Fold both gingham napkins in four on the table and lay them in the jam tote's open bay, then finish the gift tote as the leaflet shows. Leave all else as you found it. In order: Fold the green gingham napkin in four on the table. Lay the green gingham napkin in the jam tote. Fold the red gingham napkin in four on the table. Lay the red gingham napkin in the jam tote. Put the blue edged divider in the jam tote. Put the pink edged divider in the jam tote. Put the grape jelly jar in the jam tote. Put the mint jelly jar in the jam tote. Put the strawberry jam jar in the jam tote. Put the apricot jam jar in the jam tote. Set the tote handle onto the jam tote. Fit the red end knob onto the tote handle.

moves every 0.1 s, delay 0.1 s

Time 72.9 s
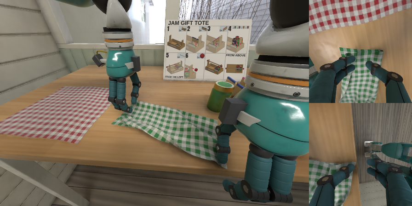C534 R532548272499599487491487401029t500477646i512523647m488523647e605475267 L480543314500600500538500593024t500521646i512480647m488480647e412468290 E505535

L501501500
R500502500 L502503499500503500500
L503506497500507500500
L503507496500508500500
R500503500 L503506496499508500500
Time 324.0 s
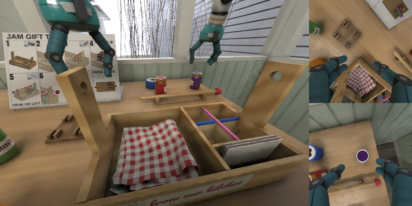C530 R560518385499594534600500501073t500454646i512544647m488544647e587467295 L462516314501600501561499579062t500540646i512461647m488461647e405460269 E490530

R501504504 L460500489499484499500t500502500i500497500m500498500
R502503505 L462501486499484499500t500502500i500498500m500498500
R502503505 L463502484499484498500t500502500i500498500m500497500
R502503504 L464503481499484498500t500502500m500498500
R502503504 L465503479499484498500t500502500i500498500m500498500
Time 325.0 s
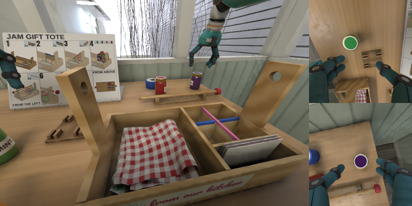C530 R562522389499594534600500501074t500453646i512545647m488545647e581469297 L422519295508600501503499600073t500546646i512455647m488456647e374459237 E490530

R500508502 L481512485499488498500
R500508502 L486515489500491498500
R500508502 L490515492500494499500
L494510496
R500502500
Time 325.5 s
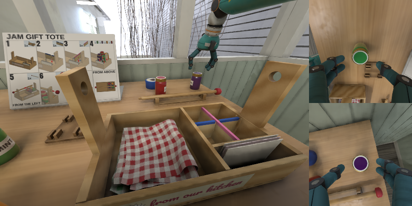C530 R562526390499594534600500501074t500453646i512545647m488545647e578471297 L414526289510599502485500599074t500546646i512455647m488455647e369459225 E490530

hold
hold
R500502501 L500502500
R500504502t500501500 L501504501t500499500i500501500m500501500
R500507502t500504500i500497500m500497500 L501507501
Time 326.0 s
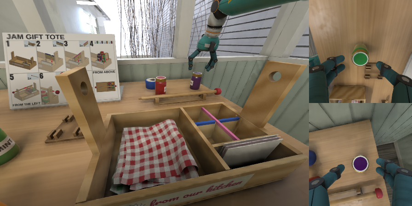C530 R562527390499594534600500501074t500453646i512545647m488545647e578471297 L414527289510599502485499599074t500546646i512455647m488455647e369459224 E490530

R501509501t500502500i500498500m500498500 L501509500499499500500
R500511501t500505500i500496500m500496500 L501510500t500496500i500503500m500503500
R500511501t500501500i500500499m500500499 L501510501t500498500i500502500m500502500
R500510501i500500499m500499500 L501511501t500495500i500504500m500504500
R501510501 L501510501t500499500i500501500m500501500
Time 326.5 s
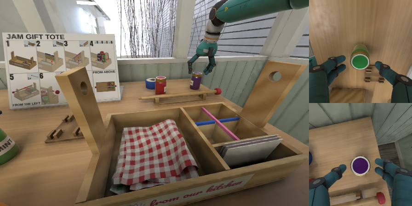C530 R562532391499594534600500501067t500457646i512542647m488542646e575474297 L414532289510599501485500599069t500543646i512457647m488457647e369461226 E490530

R500508501 L501508500
R500506501 L501505500t500502500
Ri500499501 Lt500501500
hold
hold
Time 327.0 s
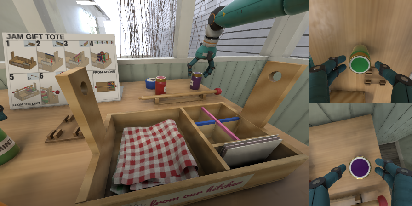C530 R562536391499594534600500501068t500457646i512542647m488542647e573475298 L415535289510599501485500599067t500543646i512458647m488459647e369463227 E490530

Rt500505500i500495500m500495500 Lt500495500i500505500m500505500
hold
Rt500505500i500495500m500495500 Lt500495500i500505500m500505500
Rt500505500i500495500m500495500 Lt500495500i500505500m500505500
Rt500505500i500495500m500495500 Lt500495500i500505500m500505500
Rt500505500i500495500m500495500 Lt500495500i500505500m500505500
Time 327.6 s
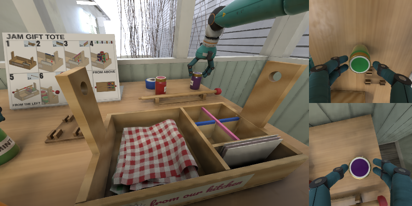C530 R562536391500594534600500501056t500463646i512536647m488536647e573475298 L415535289510599501485500599056t500537646i512464647m488464647e369463227 E490530

Rt500505500i500495500m500495500 Lt500495500i500505500m500505500
Rt500499500i500494500m500495500 Lt500495500i500505500m500505500
Rt500499500i500494500m500494500 Lt500499500i500500499m500505500
Ri500494500m500499500 Lt500495499i500503499m500503499
Rt500506499i500497499m500497499 Lt500487497i500510498m500509498
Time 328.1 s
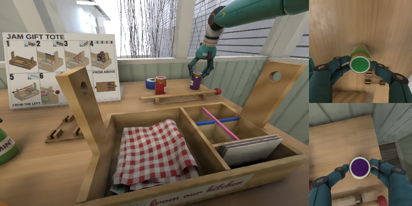C530 R562535391500594534600500501047t500465646i512529647m488530647e573475298 L415535289510599501485500599046t500532646i512468647m488470647e369463227 E490530

Rt500515497i500492498m500491498 Lt500479493i500516496m500515496
Rt500523494i500486496m500485496 Lt500477493i500518496m500517496
Rt500524493i500484495m500484495 Lt500478493i500519496
Ri500482495m500482495
Rt500523493
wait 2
R500492500
R499484500
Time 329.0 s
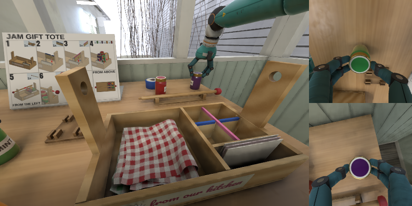C530 R562536391500594534600500501043t500468645i512528647m488528646e573475298 L415535289510599501485500599043t500530645i512469646m488471646e369463227 E490530

R499477499500501500500
R499474496500502499500
R496471490500506500500
R493471482500510500500
R488473473500512500500
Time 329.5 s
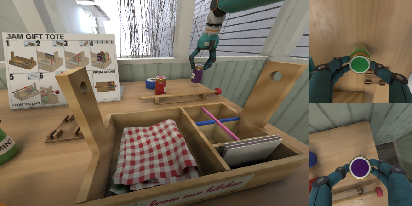C530 R561524390502594534600500496043t500468645i512528647m488528646e579469297 L415535289510599501485500599043t500530645i512469646m488471646e369463227 E490530

R484477466500512500500
R482484465500512500500
R483489467499513500500
R483492467499514501500
R483493467499515501500
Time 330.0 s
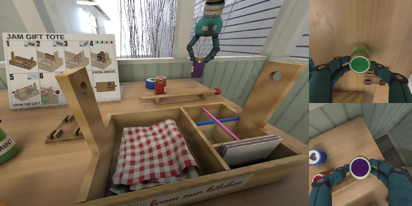C530 R553513373510594534596499473043t500468645i512528647m488528646e591463293 L415535289510599501485500599043t500530645i512469646m488471646e369463227 E490530

R483494467499515500500
R482495466500515500500
R482495465500515500500
R483496464499515500500
R484497463499515501500
